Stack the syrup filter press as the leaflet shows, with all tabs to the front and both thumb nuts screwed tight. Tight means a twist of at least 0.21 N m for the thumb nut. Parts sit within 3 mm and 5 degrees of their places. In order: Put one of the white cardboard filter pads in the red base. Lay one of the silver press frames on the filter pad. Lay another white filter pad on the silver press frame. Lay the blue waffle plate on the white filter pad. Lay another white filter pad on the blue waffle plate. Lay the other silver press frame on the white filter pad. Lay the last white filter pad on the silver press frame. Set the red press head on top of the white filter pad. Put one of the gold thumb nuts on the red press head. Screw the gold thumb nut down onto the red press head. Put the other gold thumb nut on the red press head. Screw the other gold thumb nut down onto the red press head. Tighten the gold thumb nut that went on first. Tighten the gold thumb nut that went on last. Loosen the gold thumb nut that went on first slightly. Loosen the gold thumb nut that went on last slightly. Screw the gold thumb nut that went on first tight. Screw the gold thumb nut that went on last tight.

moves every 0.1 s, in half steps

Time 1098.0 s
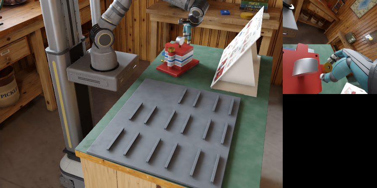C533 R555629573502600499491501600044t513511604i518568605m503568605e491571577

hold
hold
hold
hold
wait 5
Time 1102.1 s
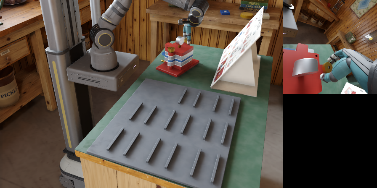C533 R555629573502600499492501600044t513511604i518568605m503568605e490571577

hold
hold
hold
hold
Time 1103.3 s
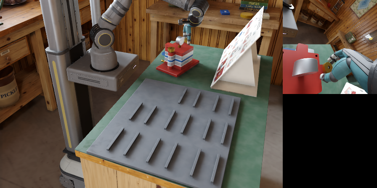C533 R555629573502600499492501600044t513511604i518568605m503568605e490571577

hold
hold
hold
hold
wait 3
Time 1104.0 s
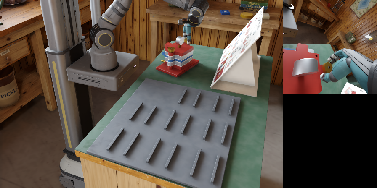C533 R555629573502600499492501600044t513511604i518568605m503568605e490571577

hold
hold
hold
R500500500500504500500
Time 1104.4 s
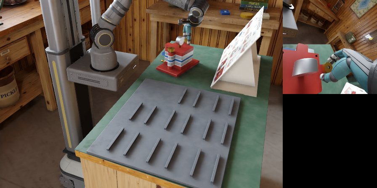C533 R555629573502600499492501600044t513511604i518568605m503568605e490571577

R502500501500508500500
R503500499500516500500
R503498499500522500500
R501498498500522500500
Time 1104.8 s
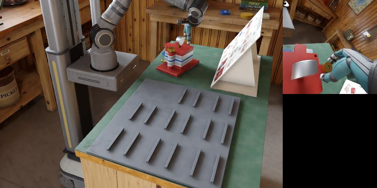C533 R556629573501600499499501600044t513511604i518568605m503568605e489570577

R501498498500518500500
hold
R499500497500506500500
hold
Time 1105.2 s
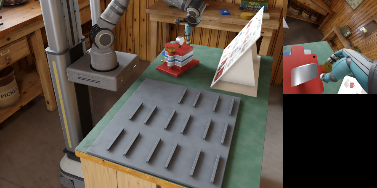C533 R556629573501600499508501600044t513511604i518568605m503568605e487569577

hold
hold
hold
Rt500503500i500497500m500497500
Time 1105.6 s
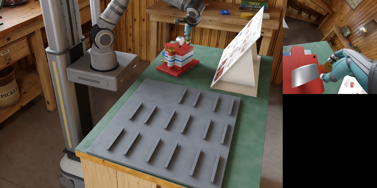C533 R556629573501600499508501600044t513511604i518568605m503568605e487568577

Rt500509500i500491500m500491500
Rt500512500i500488500m500488500
R501498498t500511500i500488500m500488500
Rt500502500i500499500m500499500
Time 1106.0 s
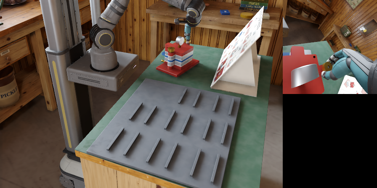C533 R556629573501600499508501600026t513519605i518558606m503558605e487568577

Rt501510497i500495498m500500499
Rt502520493i499489496m501497497
Rt503525491i499485495m501494497
R500498500500504500500
R500498500500520500500t503525492i499483495m500492498
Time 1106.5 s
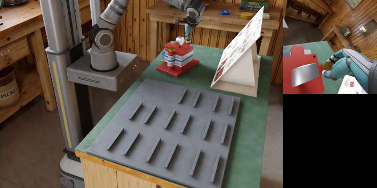C533 R556629573501600499509501600023t513522604i518558605m504557604e487568577

R499498502500534500500
R499498502500532500500t503525491
R500498500
hold
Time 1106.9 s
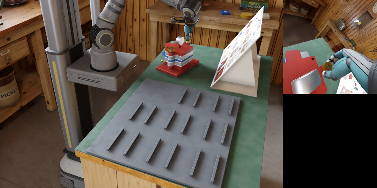C533 R556629573501600498525501597023t511521604i517557605m503557605e483566577

hold
hold
hold
hold
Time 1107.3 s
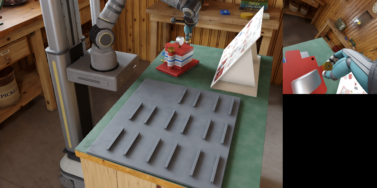C533 R556629573501600498525501597023t511521604i517557605m503557605e483566577

R500498500500520500500
R500498500500536500500
R500498500500536500500t506526491
hold
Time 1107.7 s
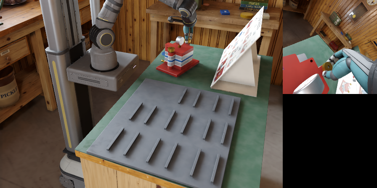C533 R556629573500600498540502592023t511521604i517557605m503557605e479564576

hold
hold
hold
hold
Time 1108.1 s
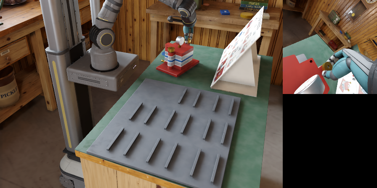C533 R556629573500600498541502591023t512521604i517557605m503556605e479564576

R500498500501520498500
R500498500501536498500
R500498500503534499500e468486499
R500498500502520501500
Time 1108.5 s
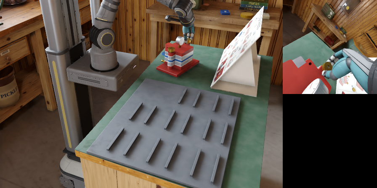C533 R556629573501600498554501584023t512521604i517557605m503556605e475562575

hold
hold
hold
R500500500500520500500
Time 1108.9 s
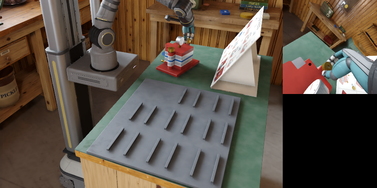C533 R556629573500600499557501582023t512521604i517557605m503556605e474562576

R500500500500536500500
R499500502500534500500
hold
hold
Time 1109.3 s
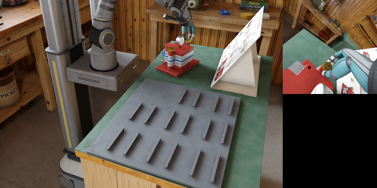C533 R556629573500600499569501572023t512521604i517557605m503556605e470560574

R500498500500502500500
hold
hold
R500500500500520500500
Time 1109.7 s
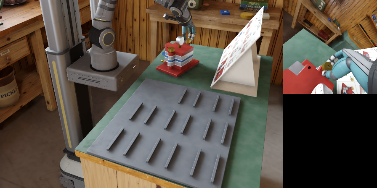C533 R556629573500600499570501571023t512521604i517557605m503556605e469560574

R500500500500536500500
R499498502500534500500
R502498501500520500500
R502498501
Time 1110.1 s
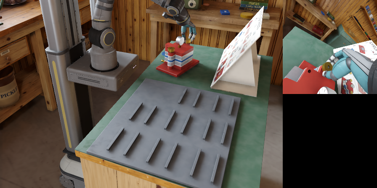C533 R556629573500600499581501559023t510521604i517557605m503557605e465559571

Rt508526491
hold
R500500500500504500500
R500500500500520500500
R500500500500536500500t509526490
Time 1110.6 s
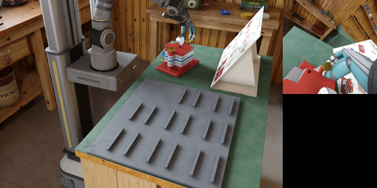C533 R556629573500600498582501558023t510521604i518557605m503557605e464558570

R502498501500534500500
hold
Rt512527490
hold
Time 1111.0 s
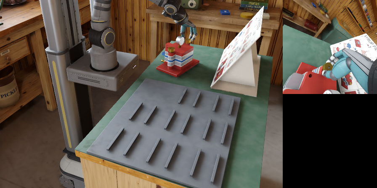C533 R556629574499600499590501544022t513522604i518556605m503557605e461558567

hold
R502500496500522500500
R502498496500538500500t506525491
R502498496501536498500
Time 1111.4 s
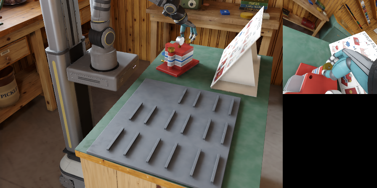C533 R556629574499600499594502535021t514522604i518555605m503558605e459558566

hold
hold
hold
hold
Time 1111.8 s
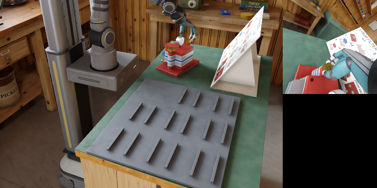C533 R556629574499600499596501528022t512522604i518555605m504558605e458558564

R503500493499522502500
R504500495499538502500
R504500495500536500500m500490497
hold
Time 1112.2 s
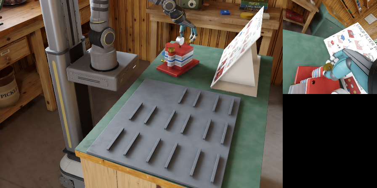C533 R556629574498600499599502516022t511522604i518554605m504559605e457558564

hold
Rt511525490i499488495
R504500491500504500500
hold
hold
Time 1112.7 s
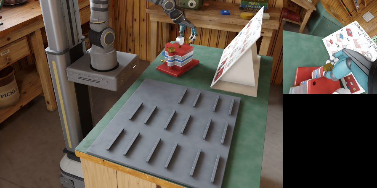C533 R556629575499600499599501511022t510522604i519553604m504559605e457558564

R504500491500522500500t512526490i498489496m499489496
R504498491500538500500
R504498491498538499500
Rt509523491m500488496
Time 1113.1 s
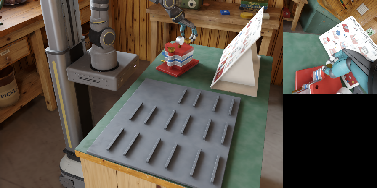C533 R557629575499600499600501495004t522537599i517550603m503558605e456558565

Rt495518493i500488496
Rt493507498i500488496m501489497
hold
Rt496505498i499490496
Rt494497501i499497498m500495498
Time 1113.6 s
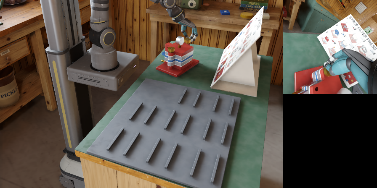C533 R557629575500600499600500493000t523542598i518548604m504556605e456558565

Rt492482505i500510501m500504499
Rt490471506i500519502m499511500
Rt489468506i500520502m499512500
Rt488469503i499515501
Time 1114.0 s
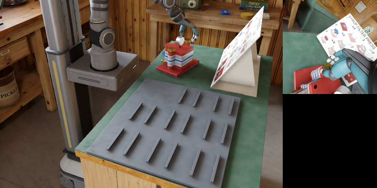C533 R557629574499600499600500492037t516516604i518566606m503566605e456558565

Rt489480500i500505500m500504500
Rt497496500m500501500
Rt501504500i500498500
Ri500499500
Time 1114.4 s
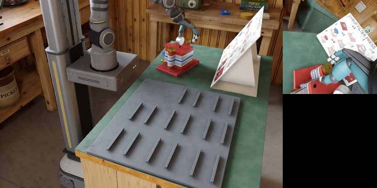C533 R557629573499600499600501492049t511507604i518568605m503568605e456558565

Rt502504500
hold
hold
Rt500501500
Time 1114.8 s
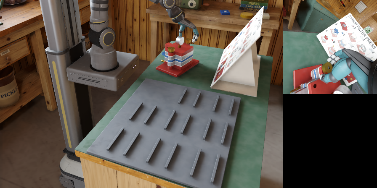C533 R557629573499600499600501492045t513510604i518568605m503568605e456558565

hold
hold
hold
hold
hold
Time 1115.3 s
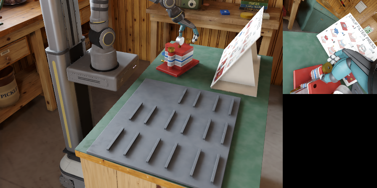C533 R557629573499600499600501492045t513511604i518568605m503568605e456558565

hold
hold
hold
hold
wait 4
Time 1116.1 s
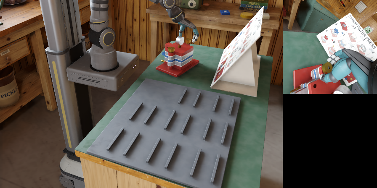C533 R557629573499600499600501492045t513511604i518568605m503568605e456558565

hold
hold
hold
hold
hold
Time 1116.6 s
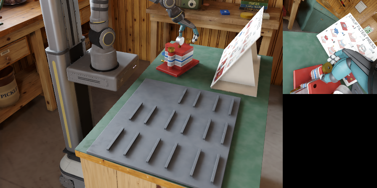C533 R557629573499600499600501492045t513511604i518568605m503568605e456558565

R501500498500490500500
R501500498502480501500
R499500497502462501500
R500500496502450501500
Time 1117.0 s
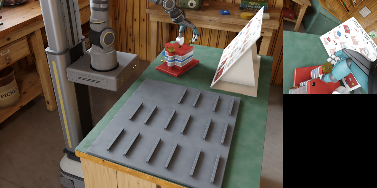C533 R557629574499600499600501506045t513511604i518568605m503568605e456558564

R500500496500434500500
R500500496500424500500
R501498498500418500500
R500496500501416498500
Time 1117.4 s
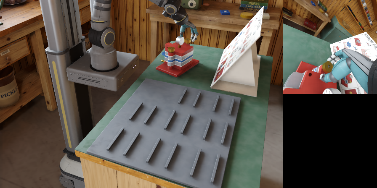C533 R556629573498600498588503548044t513511604i518568605m503568605e461558568

R502496501502416496500e570518559
R502498501502416496500
R501498498501416498500
R499500497502416501500
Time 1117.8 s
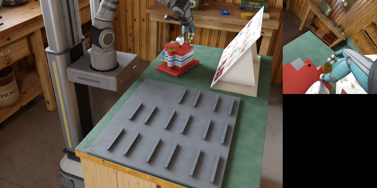C533 R556629573501600498554501584044t513511604i518568605m503568605e473561576

R499500497502416501500
R500500500502416501500
R500500500500416500500
R501500498500418500500
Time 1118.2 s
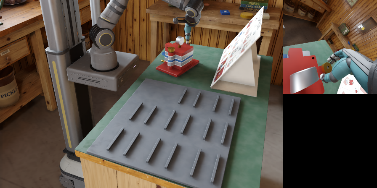C533 R556629573502600499507501600044t513511604i518568605m503568605e486568577

R501500498499424502500e559542500
R502500496501434503500
R501500498502448501500
R499500497500462500500
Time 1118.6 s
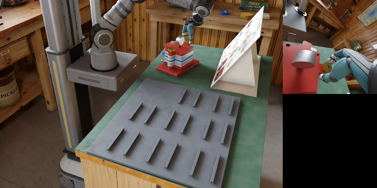C533 R556629573501600499472501596044t513511604i518568605m503568605e495574577

R498500499500476500500
hold
hold
hold
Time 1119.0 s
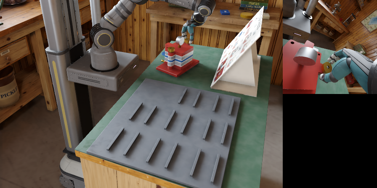C533 R556629573501600499462501593044t513511604i518568605m503568605e497576577

R499498497
hold
hold
hold
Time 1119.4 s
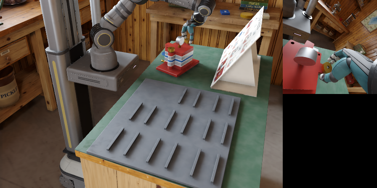C533 R556629573501600499462501593044t513511604i518568605m503568605e497576577

hold
hold
hold
hold
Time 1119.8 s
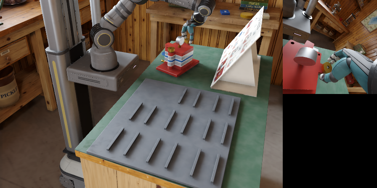C533 R556629573501600499462501593044t513511604i518568605m503568605e497576577

hold
hold
hold
hold
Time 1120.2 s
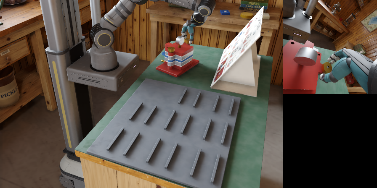C533 R556629573501600499462501593044t513511604i518568605m503568605e497576577

hold
hold
hold
hold
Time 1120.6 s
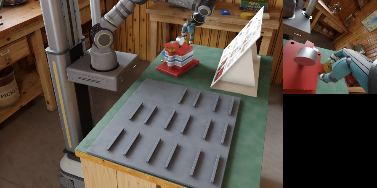C533 R556629573501600499462501593044t513511604i518568605m503568605e497576577

hold
hold
hold
hold
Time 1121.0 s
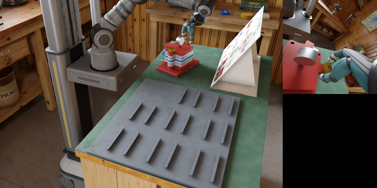C533 R556629573501600499462501593044t513511604i518568605m503568605e497576577

hold
hold
hold
hold
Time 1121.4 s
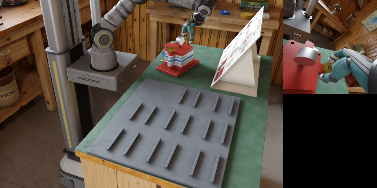C533 R556629573501600499462501593044t513511604i518568605m503568605e497576577

hold
hold
hold
hold
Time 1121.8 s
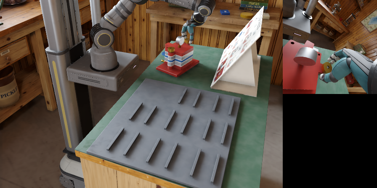C533 R556629573501600499462501593044t513511604i518568605m503568605e497576577

hold
hold
hold
hold
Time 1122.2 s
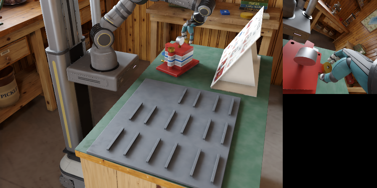C533 R556629573501600499462501593044t513511604i518568605m503568605e497576577

hold
hold
hold
hold
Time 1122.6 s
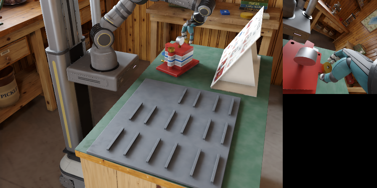C533 R556629573501600499462501593044t513511604i518568605m503568605e497576577

hold
hold
hold
hold
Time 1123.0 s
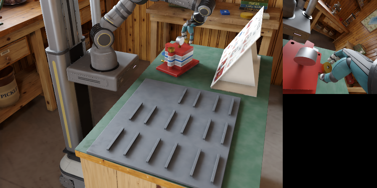C533 R556629573501600499462501593044t513511604i518568605m503568605e497576577

hold
hold
hold
hold
